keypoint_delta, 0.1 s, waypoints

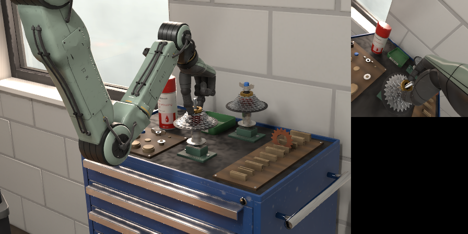R 35 510 1553, 0 100 0, 54 0 84, 19, tips 20 28 148, 20 81 149, 8 53 82, -14 49 73. Base. Camera 656, -2 33 94, 100 5 0

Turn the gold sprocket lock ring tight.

R500501500507500513493500488t501518496i502484496m500500495r500501496 B500500500
